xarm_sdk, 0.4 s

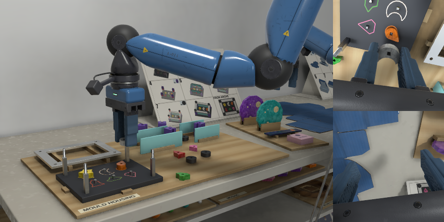R 485 -272 141, 0 0 -100, 0 100 0, 94. L 399 494 94, 0 -1 -100, 100 -1 0, 33. Base. Camera -318 960 345, 76 -62 -21, -63 -77 1
right.set_servo_cartesian([485.4, -271.6, 141.4, 180.0, 0.0, -180.0])
right.set_gripper_position(850)
left.set_servo_cartesian([399.3, 493.9, 93.6, -179.9, 0.3, 89.4])
left.set_gripper_position(295)
base.move(0.0, 0.0, 0.0)

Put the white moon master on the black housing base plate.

right.set_servo_cartesian([485.5, -271.6, 141.3, 180.0, 0.0, -180.0])
left.set_servo_cartesian([403.3, 544.8, 52.2, -179.9, 0.0, 86.5])
left.set_gripper_position(0)
base.move(0.0, -0.1, 0.0)
